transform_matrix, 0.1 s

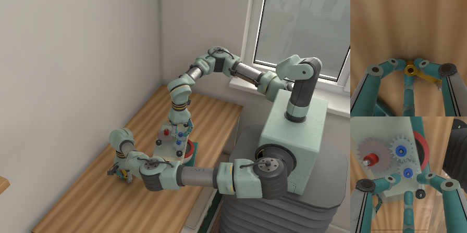R 456 -38 1074, 0 0 -100, -86 50 0, 33, tips 0 -24 147, 21 12 146, -21 12 146. L 627 138 895, 0 0 -100, 92 39 0, 17, tips 0 19 147, 12 -7 146, -15 -8 147. Base. Camera 34 899 2039, 33 -69 -64, -90 -43 0
right matrix: -0.504 -0.864 -0.001 0.456 -0.864 0.504 0.001 -0.038 0.000 0.001 -1.000 1.074; gripper: 0.033; thumb: 0.000 -0.024 0.147; index: 0.021 0.012 0.146; middle: -0.021 0.012 0.146
left matrix: -0.385 0.923 -0.003 0.627 0.923 0.385 0.000 0.138 0.001 -0.003 -1.000 0.895; gripper: 0.017; thumb: 0.000 0.019 0.147; index: 0.012 -0.007 0.146; middle: -0.015 -0.008 0.147
base: 0.000 0.000 0.000

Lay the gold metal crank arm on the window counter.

right matrix: -0.504 -0.864 -0.001 0.456 -0.864 0.504 0.000 -0.040 0.000 0.001 -1.000 1.065; thumb: 0.000 -0.025 0.147; index: 0.022 0.012 0.147
left matrix: -0.383 0.924 -0.005 0.627 0.924 0.383 0.000 0.138 0.002 -0.005 -1.000 0.894; gripper: 0.003; thumb: 0.000 0.010 0.143; index: 0.005 -0.002 0.142; middle: -0.006 0.000 0.142
